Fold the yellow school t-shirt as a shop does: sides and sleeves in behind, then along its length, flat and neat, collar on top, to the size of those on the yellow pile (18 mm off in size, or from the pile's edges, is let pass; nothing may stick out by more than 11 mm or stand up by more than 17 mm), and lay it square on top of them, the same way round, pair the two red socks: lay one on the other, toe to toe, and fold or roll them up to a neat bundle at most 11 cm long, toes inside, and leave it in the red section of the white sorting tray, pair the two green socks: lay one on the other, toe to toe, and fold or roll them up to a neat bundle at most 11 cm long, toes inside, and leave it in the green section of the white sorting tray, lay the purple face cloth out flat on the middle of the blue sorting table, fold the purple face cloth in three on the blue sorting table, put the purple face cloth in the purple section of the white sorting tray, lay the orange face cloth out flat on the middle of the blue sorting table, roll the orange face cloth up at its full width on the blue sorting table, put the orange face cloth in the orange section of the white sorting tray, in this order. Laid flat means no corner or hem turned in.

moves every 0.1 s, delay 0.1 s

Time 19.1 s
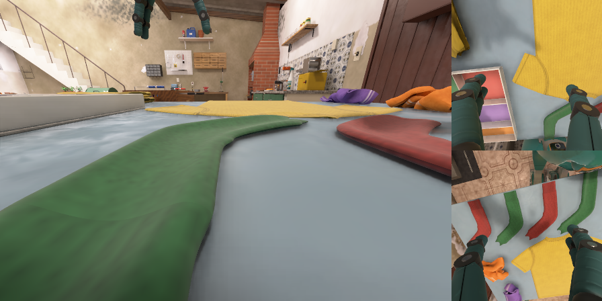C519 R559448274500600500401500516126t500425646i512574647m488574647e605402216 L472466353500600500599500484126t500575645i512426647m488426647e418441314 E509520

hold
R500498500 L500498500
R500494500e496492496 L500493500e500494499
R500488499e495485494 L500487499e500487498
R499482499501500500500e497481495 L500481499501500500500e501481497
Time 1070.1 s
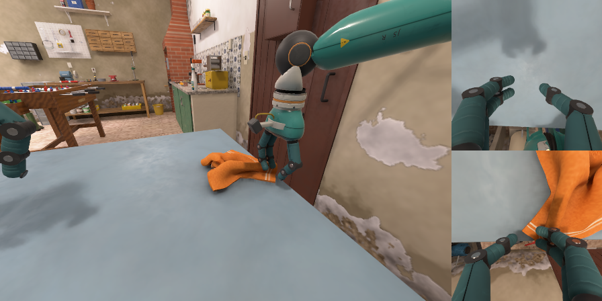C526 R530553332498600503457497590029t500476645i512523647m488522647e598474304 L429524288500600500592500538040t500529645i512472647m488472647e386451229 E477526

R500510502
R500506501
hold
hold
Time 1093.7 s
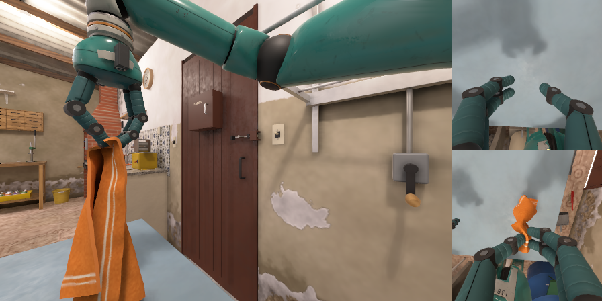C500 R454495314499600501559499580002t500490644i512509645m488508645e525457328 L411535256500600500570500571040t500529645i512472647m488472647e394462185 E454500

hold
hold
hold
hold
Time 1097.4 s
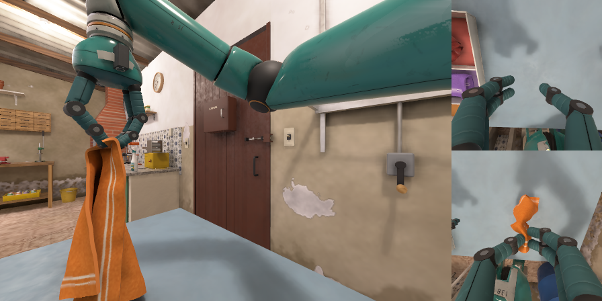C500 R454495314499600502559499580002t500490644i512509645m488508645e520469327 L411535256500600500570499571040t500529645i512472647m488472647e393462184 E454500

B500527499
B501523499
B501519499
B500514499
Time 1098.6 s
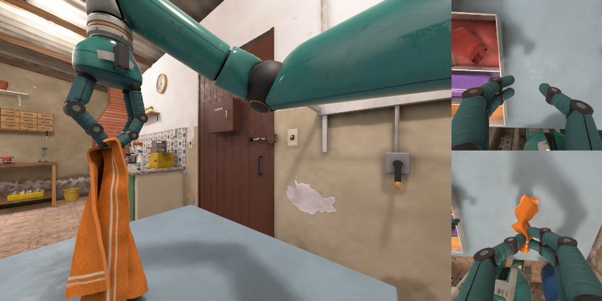C500 R454495314499600501559500580002t500490644i512509645m488508645e521469328 L411535256500600500570500571040t500529645i512472647m488472647e394462185 E454500

hold
hold
hold
hold
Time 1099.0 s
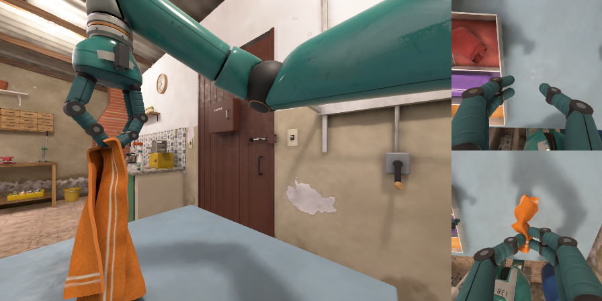C500 R454495314499600501559500580002t500490644i512509645m488508645e521469328 L411535256500600500570500571040t500529645i512472647m488472647e394462185 E454500

hold
hold
hold
hold
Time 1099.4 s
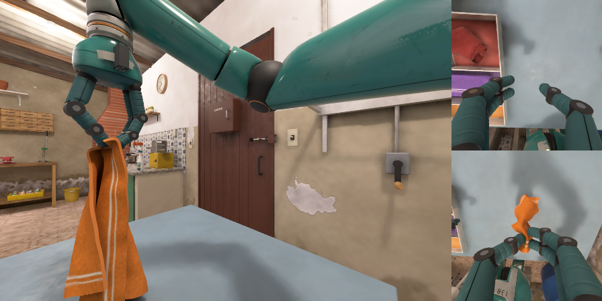C500 R454495314499600501559499580002t500490644i512509645m488508645e521469328 L411535256500600500570500571040t500529645i512472647m488472647e394462185 E454500

hold
hold
hold
hold
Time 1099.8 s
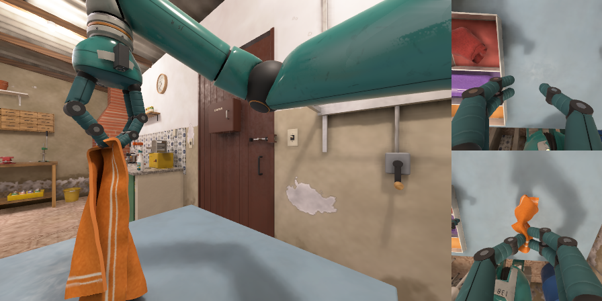C500 R454495314499600501559499580002t500490644i512509645m488508645e521469328 L411535256500600500570500571040t500529645i512472647m488472647e394462185 E454500

hold
hold
hold
hold
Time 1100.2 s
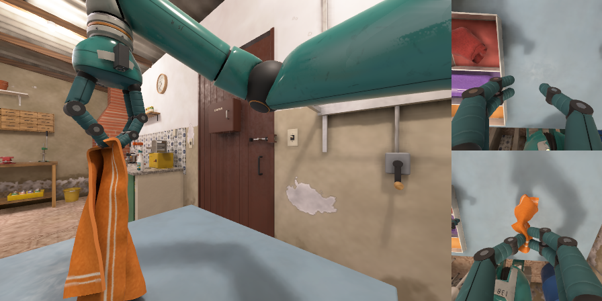C500 R454495314499600501559499580002t500490644i512509645m488508645e521469328 L411535256500600500570500571040t500529645i512472647m488472647e394462185 E454500

hold
hold
hold
hold
hold
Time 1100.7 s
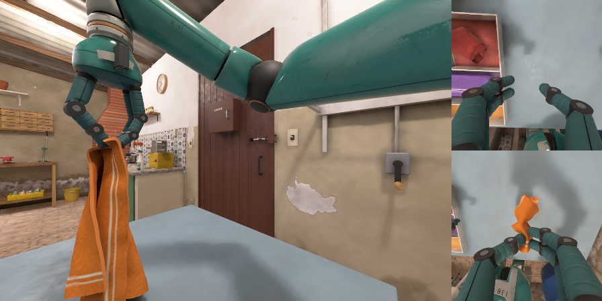C500 R454495314499600501559499580002t500490644i512509645m488508645e521469328 L411535256500600500570500571040t500529645i512472647m488472647e394462185 E454500

hold
hold
hold
hold
hold
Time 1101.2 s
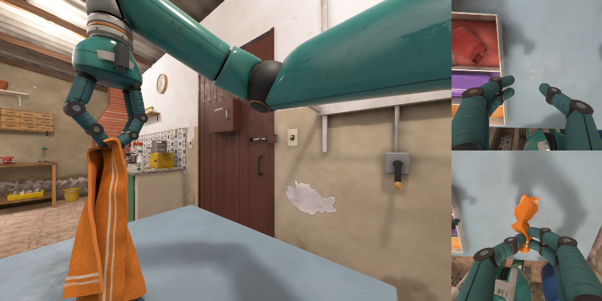C500 R454495314499600501559499580002t500490644i512509645m488508645e521469328 L411535256500600500570500571040t500529645i512472647m488472647e394462185 E454500

hold
E510502
E535507
E568514
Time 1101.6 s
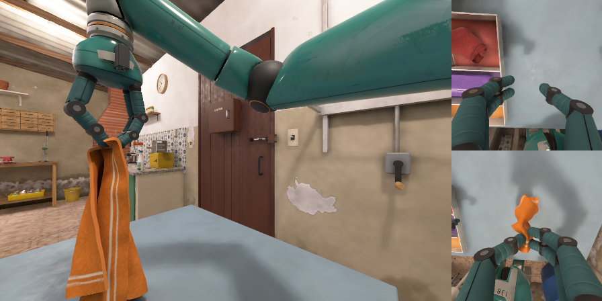C500 R456495315499600502561499579002t500490644i512509645m488508645e523468328 L411535258500600500572500570040t500529645i512472647m488472647e393462187 E455500

E599520
E619524
E621524
E604521
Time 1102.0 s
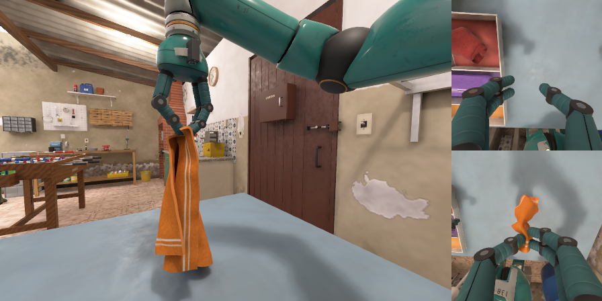C504 R488493324499600502584500554002t500490644i512509645m488508645e555467314 L427533285500600500591500542040t500529645i512472647m488472647e386460225 E475504

E572514
hold
hold
hold
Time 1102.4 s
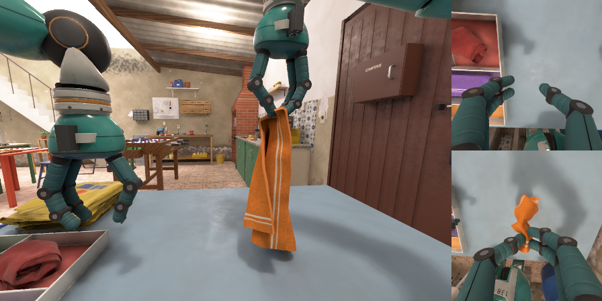C508 R524491321500600502598499520002t500490644i512509645m488508645e583465287 L453531307500600500600500506040t500529645i512472647m488472647e393459265 E496508

hold
hold
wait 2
R499497500
R498494500501501501500e502492498
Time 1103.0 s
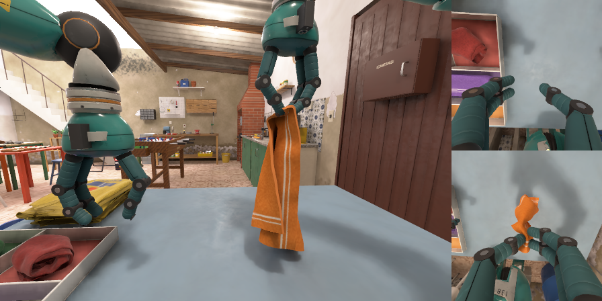C508 R526491321500600502598499518002t500490644i512509645m488508645e584465286 L455531308500600500600500504040t500529645i512472647m488472647e393459267 E497509

R497491500502502502500e504488497
R496489499503503503500e504487497
R496488499503503503500e503488497
R496486500503503503500e502488497
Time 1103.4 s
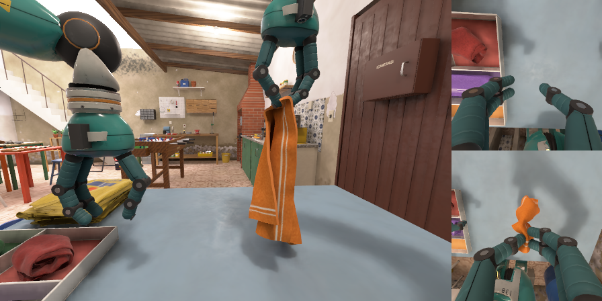C508 R524487321497600505599502515002t500490644i512509645m488508645e585461285 L455531308500600500600500504040t500529645i512472647m488472647e393459267 E497509

R497486500503503502500e502487496
R497488500503503502500e502488496
R496487499503503503500e503488496
R496488499503503503500e503489496
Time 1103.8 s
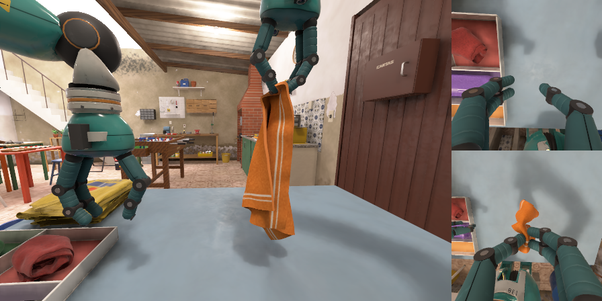C508 R522481320494599510599505510002t500490644i512509645m488508645e586454283 L455532308500600500600500504040t500529645i512472647m488472647e393459267 E497508

R496488500503502503500e502489497
R496488500503502502500e501488496
R496491499502503502500e501489496
R496491499502502502500e501489496
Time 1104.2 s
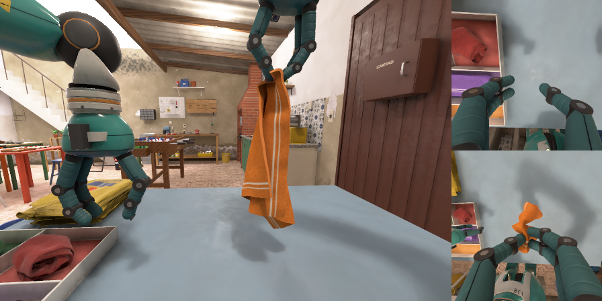C508 R521477321491599514599508507002t500490644i512509645m488508645e587451282 L455531308500600500600500504040t500529645i512472647m488472647e393459267 E497509

R497493500502501502500e501491497
R498495500501501501500e501492497
R499496500
hold
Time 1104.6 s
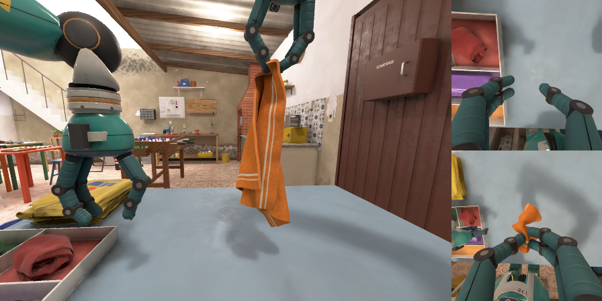C508 R520474320489598517599510506002t500490644i512509645m488508645e587446280 L455531308500600500600500504040t500529645i512472647m488472647e393459267 E497509

hold
hold
hold
hold
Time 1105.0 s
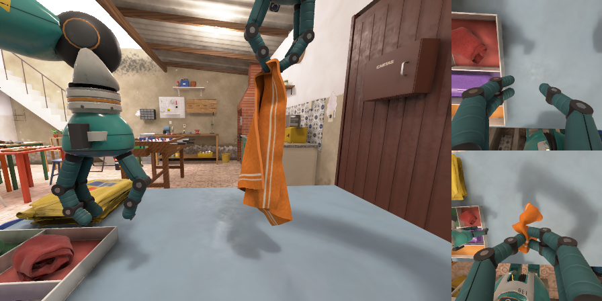C508 R520474320489598516599510506002t500490644i512509645m488508645e587446280 L455531308500600500600500504040t500529645i512472647m488472647e393459267 E497509

hold
hold
hold
hold
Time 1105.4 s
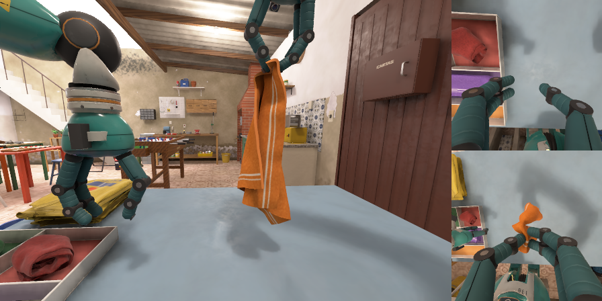C508 R520474320489598516599510506002t500490644i512509645m488508645e587446280 L455531308500600500600500504040t500529645i512472647m488472647e393459267 E497509

hold
hold
hold
hold
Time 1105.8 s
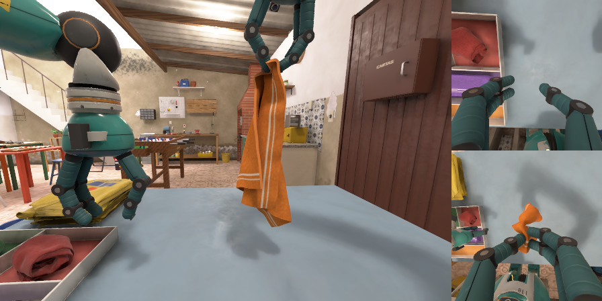C508 R520474320489598516599510506002t500490644i512509645m488508645e587446280 L455531308500600500600500504040t500529645i512472647m488472647e393459267 E497509

hold
hold
hold
hold
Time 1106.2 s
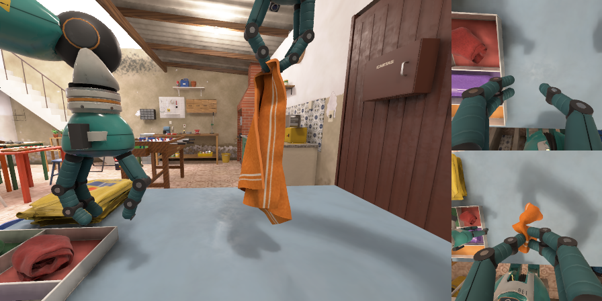C508 R520474320489598516599510506002t500490644i512509645m488508645e587446280 L455531308500600500600500504040t500529645i512472647m488472647e393459267 E497509

hold
hold
hold
hold
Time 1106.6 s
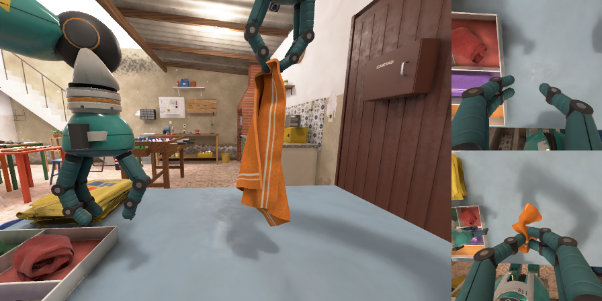C508 R520474320489598516599510506002t500490644i512509645m488508645e587446280 L455531308500600500600500504040t500529645i512472647m488472647e393459267 E497509

hold
hold
hold
hold
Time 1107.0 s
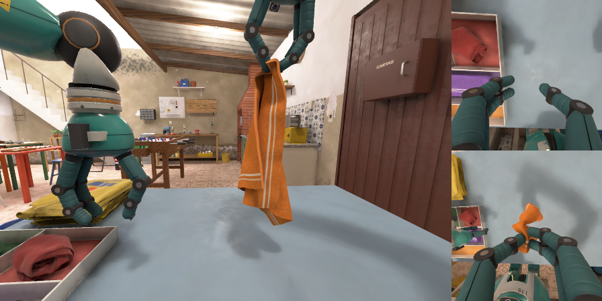C508 R520474320489598517599510506002t500490644i512509645m488508645e587446280 L455531308500600500600500504040t500529645i512472647m488472647e393459267 E497509

hold
hold
hold
hold
R500500500500503501500 L500500500500497499500t500499500i500501500m500501500
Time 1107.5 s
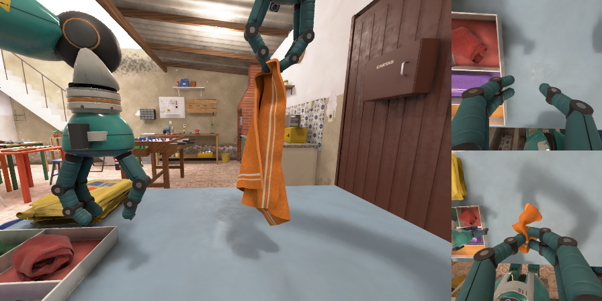C508 R520474320489598517599510506002t500490644i512509645m488508645e587446280 L455531308500600500600500504040t500529645i512472647m488472647e393459267 E497509

R500499499499506502500 L501499499500494497500t500496499i500503499m500504499
R500499500499508502500 L502499499500492495500t500498500i500502500m500502500
R500499500499510502500 L503499498500490494500t500497499i500503499m500503499
R500500500498511503500 L503500498500488494500t500501500i500499500m500499500
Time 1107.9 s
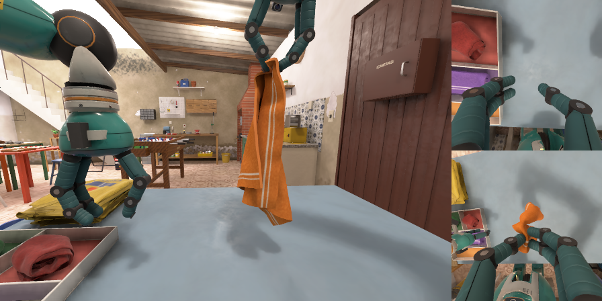C508 R520474320489598517599512496001t500490644i512509645m488508645e588446280 L455531308506600500599494514036t500527645i512474646m488474646e391459266 E497509

R501500500498511503500 L503500498500487494500t500500501i500500501m500499500
R501500501498512503500 L503500498500487493500i500499501
R500500500498512503500 L503500498500488493500
R500500500498511503500 L503500498499488494500
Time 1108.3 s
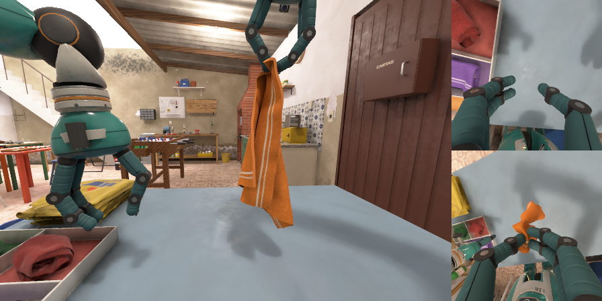C508 R520474320487598516597516481001t500490643i512509645m488508645e588446280 L457531307514599502595486530036t500527646i512474647m488474646e388460264 E497509

R501501501499511503500 L503499498499488494500
R502501502499512503500 L503499498500488493500
R501501501498512503500 L504500498500488493500
R500500500498511503500 L504500498500488494500
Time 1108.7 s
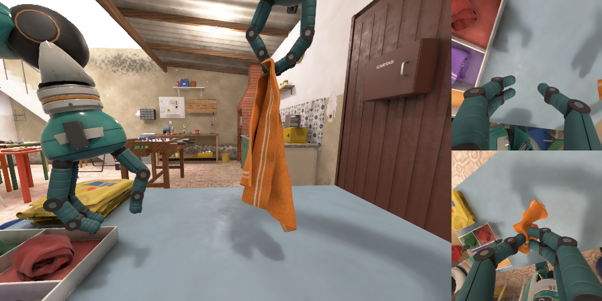C508 R520474321485598516591520462001t500490643i512509645m488508645e589446279 L459531306524597505585477548036t500527646i512474647m488474646e384461260 E497509

R500500500498511502500 L504500498500488494500
R500500500498512502500 L504500498500488493500
R499500500498512503500 L504500498500488493500
R499500500499511503500 L505499498500488494500
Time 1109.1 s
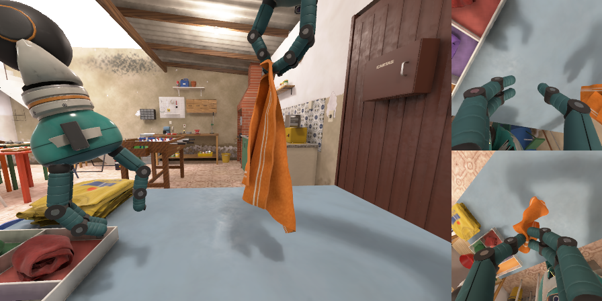C508 R520474321485598516582522447001t500490643i512509645m488508645e590446279 L461531305531594510572470562036t500527646i512474647m488474646e382462257 E497509

R500500500499511503500 L505500498500488494500e495498494
R501500501498511503500 L505500499500488493500e495498494
R500500501498512503500 L505500498500488493500
R500500500498512503500 L505500498499487494500
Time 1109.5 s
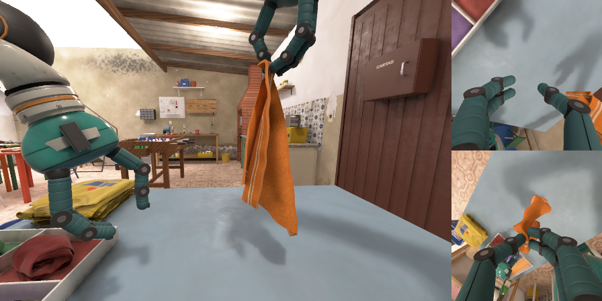C508 R520474321483597516572524435001t500490643i512509645m488508645e590446279 L463530305537592515559464573036t500527646i512474647m488474646e380461256 E497509

R501499500498511503500 L505500498499488494500t500499500i500501500
R501499500498511503500 L505500498499489493500m500501501
R500500500498512503500 L505500498498489492500
R499500500497512503500t500507498 L505500498496490491500m500501500
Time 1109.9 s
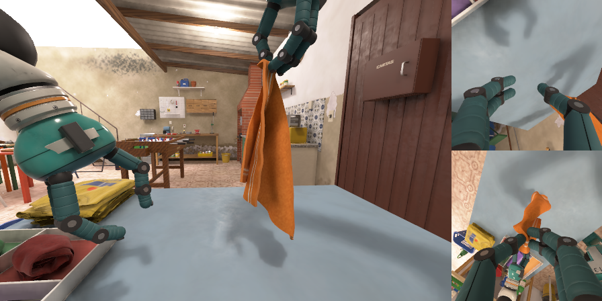C508 R520474321481597517557525422001t500490643i512509645m488508645e592446278 L465530304543587522539460583035t500526646i512474647m488474647e378462253 E497509

R500500500497512503500 L506501498495491491500
R500499501497512504500m500495498 L506501498495491491500
R500499501497513504500t500507497i500494498 L506500498495491491500
R500500501496513504500m500494498 L506499498495491491500
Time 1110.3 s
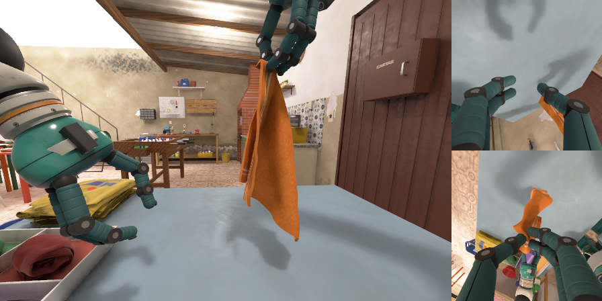C508 R520473321479596516540523412001t500491644i512509645m488508646e592446278 L468530303551583522521462590034t500526646i512475647m488475646e376464251 E497509

R500501500496512503500 L506499499495491491500
R501500500497512503500 L506500499495491491500
R500500500497512504500 L506501499496491490500
R500500500497512504500 L506501499496491491500
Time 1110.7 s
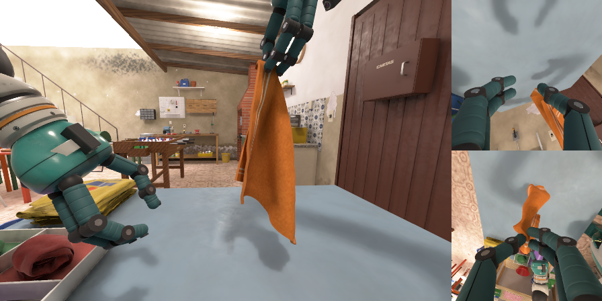C508 R520473321477596515522520405000t500491644i512508645m488508646e593446278 L471530303559577524504468595034t500526646i512475647m488475646e375466250 E497509

R500500501496513503500 L507501498495491491500
R500500501497513503500 L508500498495491491500
R500500500497512504500 L507501498495490491500
R500500499497512504500e504497496 L507500498495491491500
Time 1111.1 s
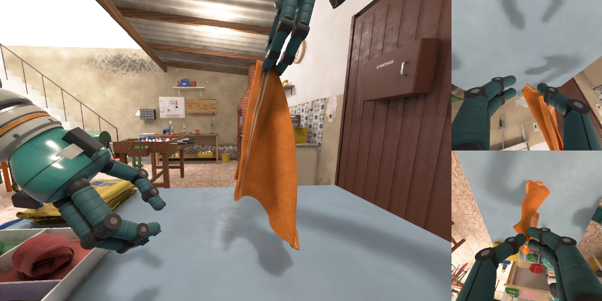C508 R520474322475596515503516401000t500491644i512508645m488508646e594446277 L474530302566570527487475596034t500526646i512475647m488475646e374469249 E497509

R500499499496512504500 L508499498495491491500
R500498500497512504500 L508499498496491490500
R501501501496513503500 L508501497495491491500
R501501500497513503500 L507500498495491491500
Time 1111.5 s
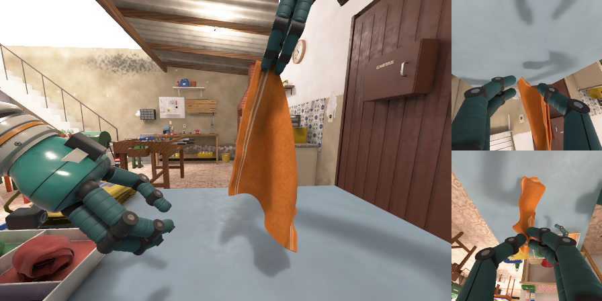C508 R520474322472595515484511402000t500491644i512508645m488508646e595446276 L477530301571563532471485594034t500526646i512475647m488475646e373472248 E497508

R501500500497512503500 L507500499496491491500
R501500500497510503500 L506500499496492492500e498513498
R500499500497509503500 L506500499496493493500e499512498
R500499500498507502500 L505500499497494495500e499512498
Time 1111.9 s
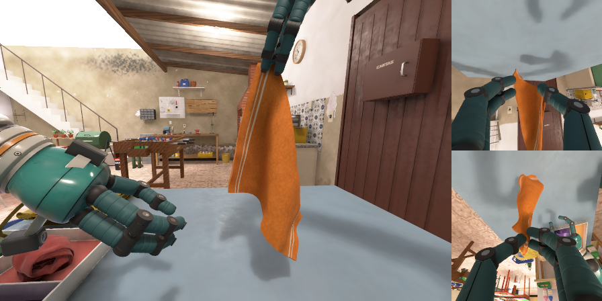C508 R520474322470594516467505406000t500491644i512508645m488508646e597446275 L480530301574557537458496591034t500526646i512475647m488475646e373478247 E497509

R500499500499505502500 L503499499498496496500e499510498
R500502500
L500500501
hold
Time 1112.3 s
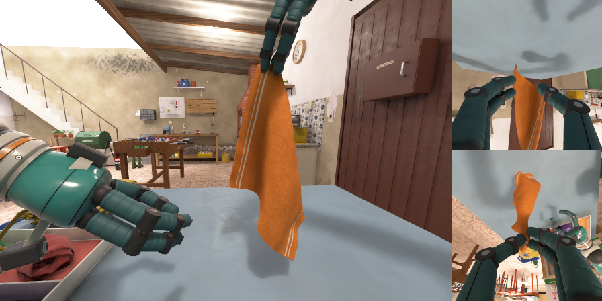C508 R520474322469594516461503408000t500491644i512508645m488508646e597446275 L481530301575554539454500589034t500526646i512475647m488475646e372480247 E497509

L500500500
hold
hold
hold
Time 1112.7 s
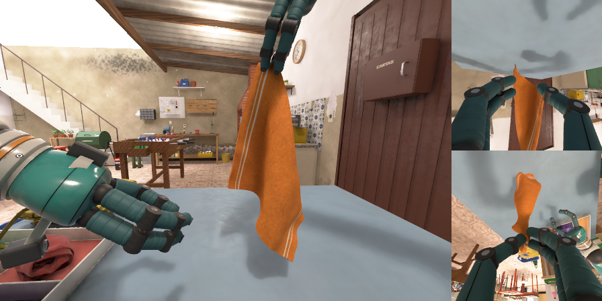C508 R520474322469594516461503408000t500491644i512508645m488508646e597446275 L481530301575554539454500589034t500526646i512475647m488475646e372480247 E497509

hold
hold
hold
hold
